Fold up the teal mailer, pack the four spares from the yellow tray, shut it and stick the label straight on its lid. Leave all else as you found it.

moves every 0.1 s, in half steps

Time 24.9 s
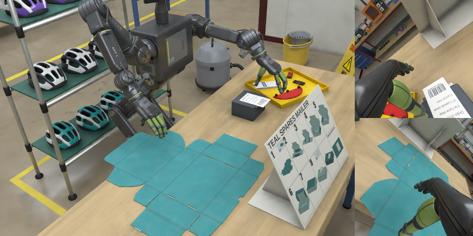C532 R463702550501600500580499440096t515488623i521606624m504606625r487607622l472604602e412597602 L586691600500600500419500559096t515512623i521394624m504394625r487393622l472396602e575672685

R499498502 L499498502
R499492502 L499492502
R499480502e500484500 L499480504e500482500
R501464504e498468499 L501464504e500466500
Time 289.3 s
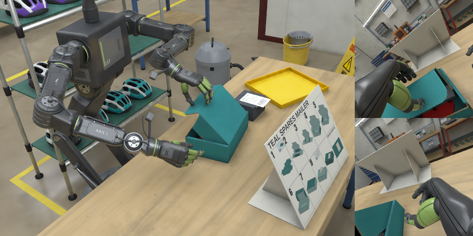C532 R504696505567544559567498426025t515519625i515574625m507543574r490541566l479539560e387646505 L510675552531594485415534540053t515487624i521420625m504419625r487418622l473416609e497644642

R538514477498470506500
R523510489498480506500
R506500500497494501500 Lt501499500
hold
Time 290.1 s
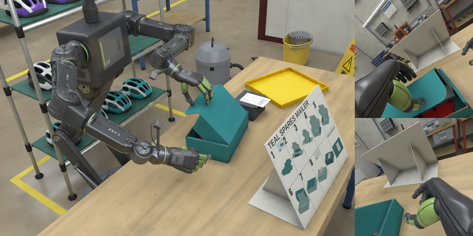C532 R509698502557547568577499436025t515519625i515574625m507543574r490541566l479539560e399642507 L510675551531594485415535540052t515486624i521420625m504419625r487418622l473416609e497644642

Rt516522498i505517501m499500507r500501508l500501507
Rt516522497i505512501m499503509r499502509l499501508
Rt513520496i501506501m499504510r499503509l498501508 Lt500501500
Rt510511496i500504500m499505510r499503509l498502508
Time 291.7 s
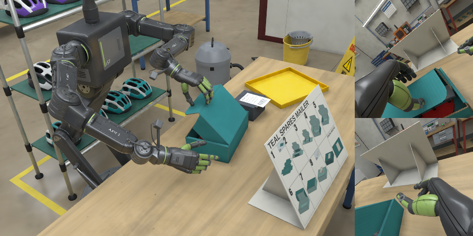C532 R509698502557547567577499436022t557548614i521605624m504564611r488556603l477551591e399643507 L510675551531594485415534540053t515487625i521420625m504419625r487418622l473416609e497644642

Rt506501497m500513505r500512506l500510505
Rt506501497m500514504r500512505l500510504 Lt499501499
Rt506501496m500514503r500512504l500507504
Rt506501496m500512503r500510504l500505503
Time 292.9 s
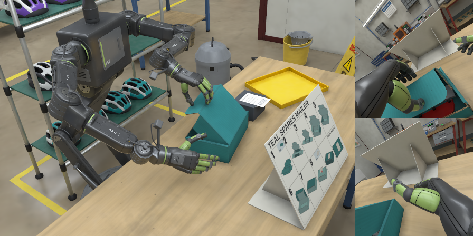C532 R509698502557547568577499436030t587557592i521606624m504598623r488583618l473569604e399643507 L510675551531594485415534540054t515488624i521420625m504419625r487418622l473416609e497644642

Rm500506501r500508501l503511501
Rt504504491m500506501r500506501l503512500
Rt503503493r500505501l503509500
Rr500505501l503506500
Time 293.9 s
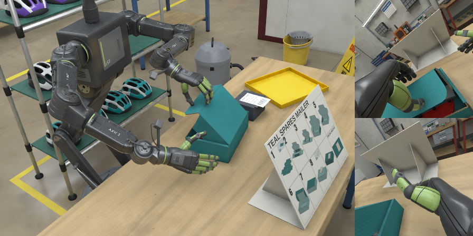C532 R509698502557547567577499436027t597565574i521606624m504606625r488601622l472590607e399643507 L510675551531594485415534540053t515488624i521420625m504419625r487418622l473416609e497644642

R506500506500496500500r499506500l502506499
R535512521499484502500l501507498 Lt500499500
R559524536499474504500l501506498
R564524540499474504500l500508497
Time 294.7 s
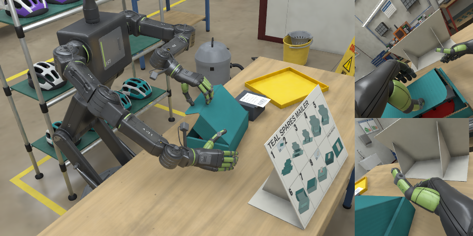C532 R526706514536549579591501458027t597565574i521606624m504606625r487607622l471605602e427653521 L510675551531594485415534540053t515487624i521420625m504419625r487418622l473416609e497644642

R518510557l501500500
R515508560
R511508559t500500501
R508508554
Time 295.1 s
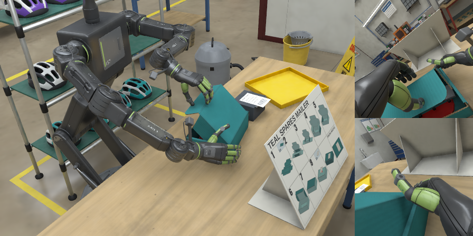C532 R529709525535549580591501459027t596565575i521606624m504606625r487607622l471605602e428652521 L510675551531594485415534540052t515487625i521420625m504419625r487418622l473416609e497644642

R503504533
Rt500498501
Rt507488499
Lt500500499
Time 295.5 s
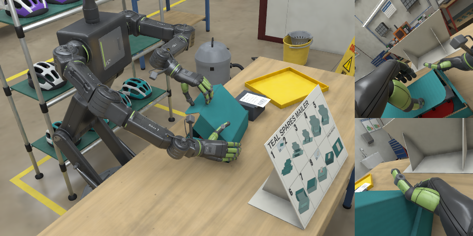C532 R530710530536549580591501459027t596564575i521606624m504606625r487607622l471604602e427652520 L510675551531594485415534540053t514487625i521420625m504419625r487418622l473416609e497644642

R498498506t507488499 L499502504
Rt507488498 L499516504496498492500t501500499
Rt507488497 L501530504494498487500
R496496505t506488496l501500500 L504536501493500485500
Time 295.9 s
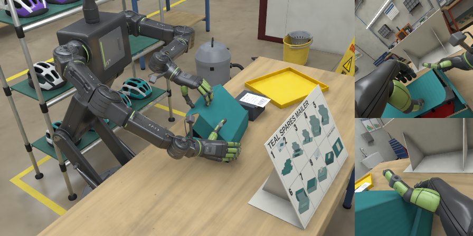C532 R530710530535549580591501459041t605550573i521606624m504606625r487607622l471604602e427652520 L510677551534593484416538539053t514488624i521420625m504419625r487418622l473416609e497646642

Rt506488495 L511536500491500482500i500499500
Rt505491496 L514538496491500482500
R497498503t499505500 L515536495491500482500t501499501
Rt494517503 L515532493491500484500e491534497
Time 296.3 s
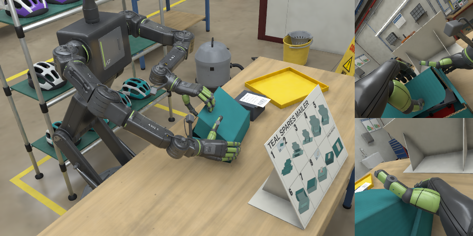C532 R530710531535549579591501459054t612538568i521607624m504606625r487607622l471604602e427651520 L513686550547586478423552537055t514489624i521419625m504419625r487418622l473416609e496652642

Rt491520504i500498501 L515526493492500487500t501498501e490538499
R494500504t491516503i500496501 L510516497t502497501e492528499
Rt493510503i500495502
Rt495506502i500495502 L503498503499498497500t502496500
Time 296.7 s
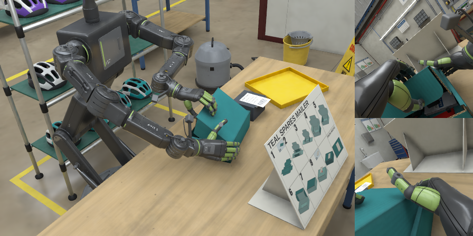C532 R529710531535549579591501459032t602559572i521605624m504606625r487607622l471604602e426651520 L515689549551582475426557535055t514489625i521419625m504419625r487418622l473416609e495657643

R497498503t496505501i499493503 L503500503
hold
Rt498502500i497492502
Ri497493502
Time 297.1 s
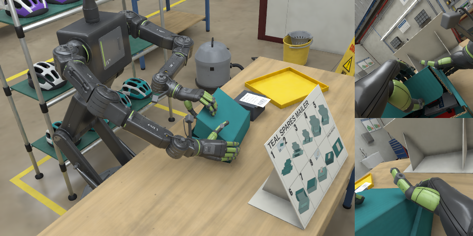C532 R529710531535549579591501459026t598564573i521602625m504606625r487607622l471604602e426651520 L515689549552582476426557534054t515488625i521419625m504419625r487418622l473416609e495657642

Ri498493502 L504500501502500505500t502497500
Rt500500501 L509504499509502518500
Ri501498501 L513506498512502526500t502497500
Ri503503499 L515508499515500531500
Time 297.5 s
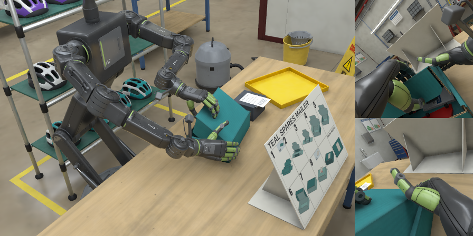C532 R529710530536549579591500459025t598564574i520600626m504606625r487607622l471604602e426651520 L516691548539590482419543539054t516487625i521419625m504419625r487418622l473416609e495656642

Rt500499500i503509497 L511510500512500526500
Rt501498500i504513495 L501514503507502515500t500496500i500501500
Ri502513495 L495518507504502508500t500496500i500501500m500501500r500503500l500503500
Rt500499501i499511495 L490522511501500504500t500492499i500503500m500503500r500505500l500505500
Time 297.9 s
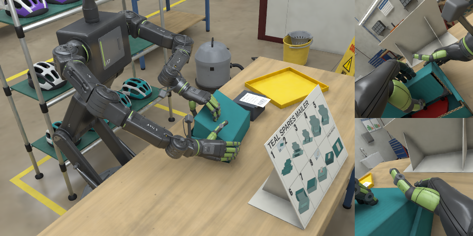C532 R529710531535549579591501459033t599562574i524613621m504606625r487607622l471604602e426651520 L516693549530594485415533541058t516489625i521417625m504417625r487419622l473418609e494656642

Rt500499501i498499501 L487526512502500505500t499491499i500504500
Ri498492503 L487528512505500510500r500501500
Ri499491504 L488522511506498513500m500505500r500501499e499500497
Ri499495502 Lt500493500i500504500e499498497
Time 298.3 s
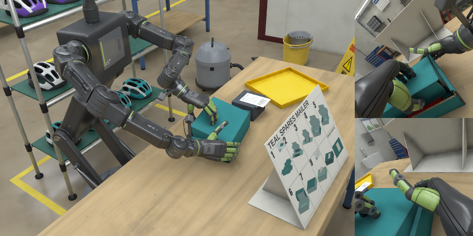C532 R529710531535549579591501459031t599561575i522608623m504606625r487607622l471604602e426651520 L513698550525596487414528542057t515488624i521418625m504414626r487421622l473421609e494657642

Ri499497501 Lm500508499
L498504506t501493500
Li500504500m500508499
Rt500499501 L494504506501500503500t501492499
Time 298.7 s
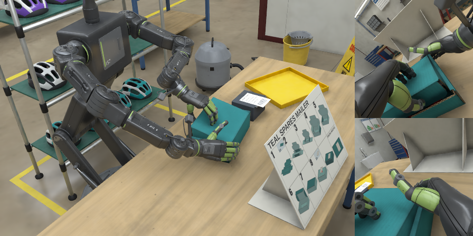C532 R529710531535549579591501459030t599561575i521605624m504606625r487607622l471604602e426651520 L513698550525596488414528542059t515489625i521417626m504414626r487422621l473421609e494658642

Ri500499501 L483504511t501491499
L476504515
Ri500500501 L476506515502502505500t500492499m500505499
Ri500501500 L481510510506502513500t499494500i500504500m500505500l500502500
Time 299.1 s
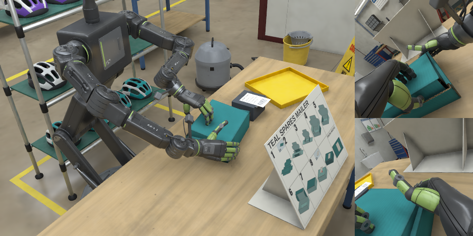C532 R529710531535549579591501459030t599560576i521605625m504606625r487607622l471604602e426651520 L509698552524596488414527543048t516482624i521420626m504418625r487422621l473421609e495659643

Rt499500501 L492512506509500522500t499495500i500505500m500505500e498492493
L497514503510500525500t500495500m500505500l500503500e500482489
L499514502510500519500t500495499i500505499m500506499l500503500e499484491
Rt499501501 L499514504506500513500t500497500m500505500l500504500e498492493
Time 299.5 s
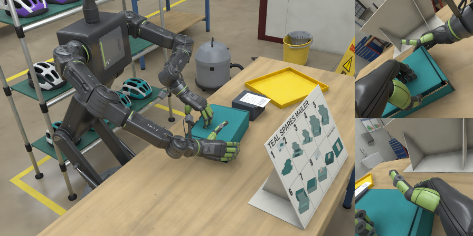C532 R529710531535549579591501459031t598561577i521606624m504606625r487607622l471604602e426651519 L508701553509599495411510544040t515478624i521423626m504422625r487422621l473424609e495656642

L501514504t500504500i500498500m500498500r500498500l500492500
Rt499501500 L502512505502500501500t501507501
Rt499501500 Lt501508501
Rt499501500 L501512504t500508501i500496500m500497500
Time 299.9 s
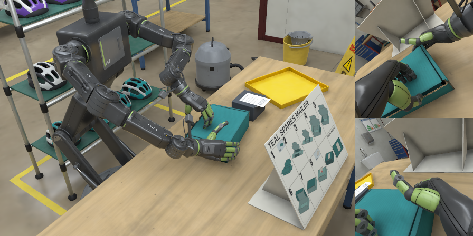C532 R529710531535549579591501459029t596562578i521606624m504606625r487607622l471604602e426651520 L508702553506600496411508544040t515478623i521424625m504421625r487420621l473417609e495655642

Rt498501500 Lr500499501
hold
L498508506t500508501
L499498504
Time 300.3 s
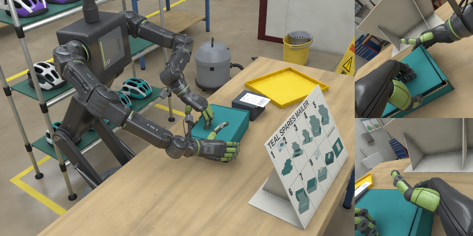C532 R529710531535549579591501459028t595563578i521606624m504606625r487607622l471604602e426651520 L508702553506600496411507544045t515480623i521421625m504420625r487419622l473416609e495655642

L494488504
L489476507t500504500i500499500
L481470512t500502500
Rt500501500 L475472517
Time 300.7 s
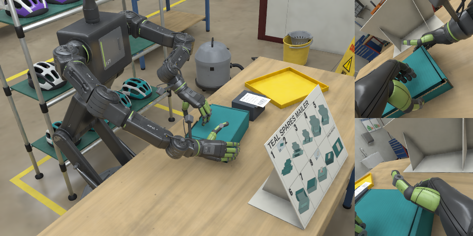C532 R529710531535549579591501459028t594563578i521606624m504606625r487607622l471604602e426651519 L505697554507600497411508544052t515487624i521420625m504420625r487419622l473416609e495654642

Rt500502498 L478478515
Rt500503497 L488488509
L497494503
Rt500502498
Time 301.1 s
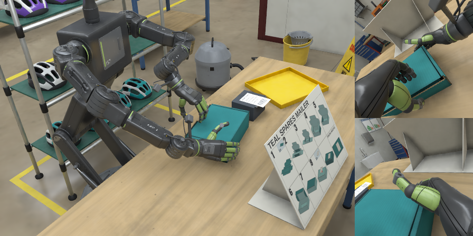C532 R529710531535549579591501459026t595566575i521606624m504606625r487607622l471604602e426651519 L503695555507600497411508544052t515487624i521420625m504420625r487419622l473416609e496653643

hold
Rt499501499
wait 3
R497498503t499501500 L497508508492500487500
R496498505 L497518509486502474500
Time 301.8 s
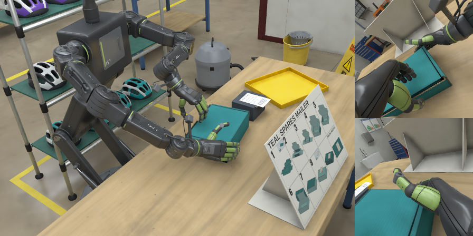C532 R529710531535549579591501459025t594567574i521606624m504606625r487607622l471604602e426651519 L503695555508600496411509544052t515487624i521420625m504420625r487419622l473416609e496654643

L498522512484502469500
R496496505 L500522511482502466500e501516509
R494496504 L507524505482502466500
L511522500485500471500
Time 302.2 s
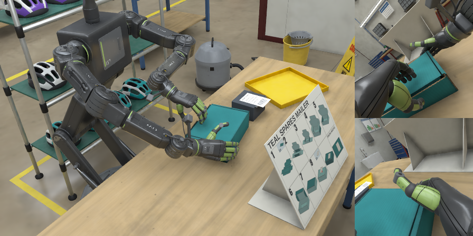C532 R528710531535549579591501459023t593568574i521606624m504606625r487607622l471604602e425651519 L504701556535592482418540542052t515487624i521420625m504420625r487419622l473416609e497658646

R497496503t500499500 L514514496491500484500
L515504495
L517500495
Rt499500500 L515498495500500500500
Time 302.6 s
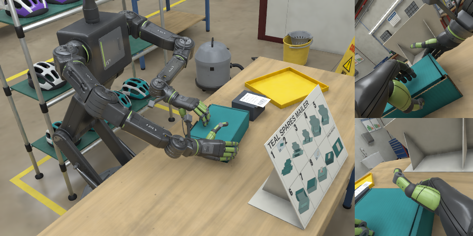C532 R528710531535549579591501459024t592567574i521606624m504606625r487607622l471604602e425651519 L508703554541588478422547541053t515487624i521420625m504420625r487419622l473416609e496660646

hold
hold
Rt499501500i500497501
Ri500495502 L501498503t501497500
Ri500493502
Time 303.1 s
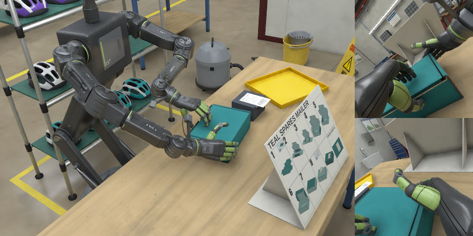C532 R528710531536549579591501459023t591568574i521606624m504606625r487607622l471604602e425651519 L509703554541588478422547541054t514489624i521420625m504420625r487419622l473416609e496660646

Ri500492503
R498498506
Ri499500500 Lt502496501
R501496504i500506498 L497496503t502495501
R508488494i500508497 L486490510
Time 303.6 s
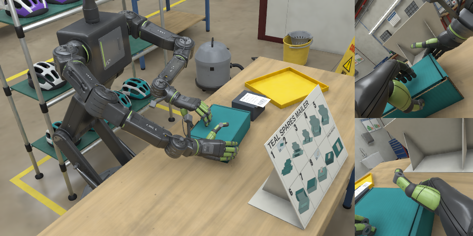C532 R528710531536549579591501459021t591568574i521601626m504606625r487607622l471604602e425651519 L509703554541588478422547541054t514489624i521420625m504420625r487419622l473416609e496660646

R511476481i500509497 L481476523501498503500
R499456466i500506498 L493448544503496510500t500499499e522470527
R486442455498500499500i500502499 L509428565505494517500t499502499e533452544
R477438451496498499500i500499501 L519428579506492519500
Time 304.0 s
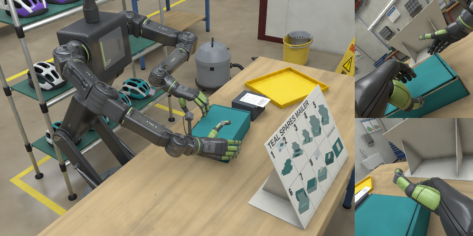C532 R529703525535549579591501459025t591568574i521609623m504606625r487607622l471604602e426646518 L507695561538591480419542540050t516484625i521420625m504420625r487419622l473416609e500654652

R474444461493494495500i500497501 L527444586508492520500
R472462477485488488500 L533464592508492520500
R473478493478482484500 L536478596507492517500e522484586
R473484499476480483500 L536484596507494517500e516484586
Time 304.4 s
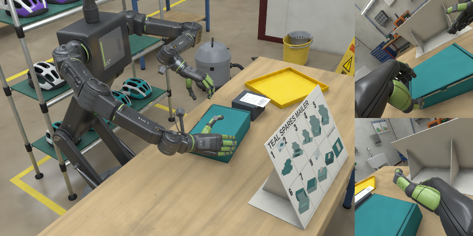C532 R523694517533555577594489468022t591568574i521603625m504606625r487607622l471604602e421642515 L514685582524596487410527536052t515487624i521420625m504420625r487419622l473416609e506649670

R473482499476480483500 L537484594506494519500e510486586
R472482501476480483500 L538488596506492519500e505488593
R473482499476480483500e489488496 L538488596507492517500
R470484500476480485500 L536486597507492517500
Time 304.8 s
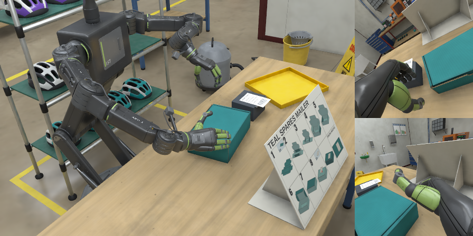C532 R517691516529565570595473486022t591568574i521603625m504606625r487607622l471604602e417640513 L522683603511599493406512532052t515487624i521420625m504420625r487419622l473416609e507646690

R470484500476480485500 L536482597507494517500
R470484500476480483500 L534482597507494517500
R471484498476480483500 L536480597506492519500
R472482496476480483500 L536480597506492519500
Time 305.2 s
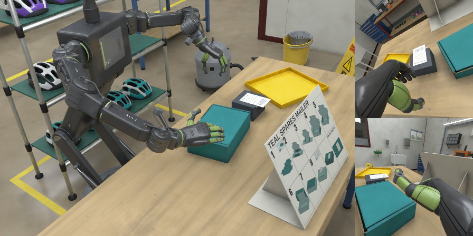C532 R512689515528573563592461503022t591568574i521603625m504606625r487607622l471604602e412637511 L528680622499600497404500528052t515487624i521420625m504420625r487419622l473416609e504644709

R472482496476482483500 L536482597507492517500e475482565
R471486498476482483500 L536484596507492517500e474482561
R471488498476480483500 L534482595507494517500e473488552
R471486498476480483500 L531480598507494517500e475488546
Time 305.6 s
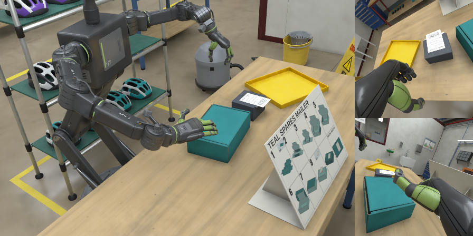C532 R505686514530580551583452527022t591568574i521603625m504606625r487607622l471604602e407636509 L537676646483599501404483521052t515487624i521420625m504420625r487419622l473416609e497641722

R472484496476480483500 L532480601507492517500
R469490498477480486500 L536484602506492519500
R471482498476480483500 L533480586505494515500
R471488498476480485500 L517490548
